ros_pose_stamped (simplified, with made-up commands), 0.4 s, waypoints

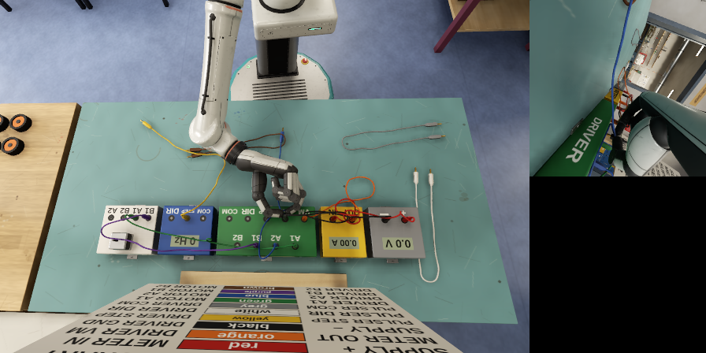R 863 -67 79, 95 16 -26, -17 99 -1, 0, tips 23 54 156, 27 78 158, 9 64 89, -14 61 79, -31 60 72. Base. Camera 983 -98 774, -32 -2 -95, 7 100 -5
pose: {position: {x: 0.8626, y: -0.0668, z: 0.0794}, orientation: {x: -0.070, y: 0.790, z: 0.050, w: 0.607}}
gripper: {position: 0.0000}
thumb: {thumb_x: 0.0233, thumb_y: 0.0536, thumb_z: 0.1557}
index: {index_x: 0.0271, index_y: 0.0782, index_z: 0.1577}
middle: {middle_x: 0.0092, middle_y: 0.0635, middle_z: 0.0887}
ring: {ring_x: -0.0141, ring_y: 0.0608, ring_z: 0.0794}
little: {little_x: -0.0312, little_y: 0.0597, little_z: 0.0723}
base: {forward: 0.0000, left: 0.0000, turn_left: 0.000}

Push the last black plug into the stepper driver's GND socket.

pose: {position: {x: 0.8620, y: -0.0681, z: 0.0755}, orientation: {x: -0.068, y: 0.789, z: 0.051, w: 0.608}}
thumb: {thumb_x: 0.0260, thumb_y: 0.0671, thumb_z: 0.1486}
index: {index_x: 0.0289, index_y: 0.0651, index_z: 0.1498}
middle: {middle_x: 0.0092, middle_y: 0.0636, middle_z: 0.0886}
ring: {ring_x: -0.0143, ring_y: 0.0609, ring_z: 0.0791}
little: {little_x: -0.0310, little_y: 0.0597, little_z: 0.0728}
base: {forward: -0.0001, left: 0.0002, turn_left: 0.000}
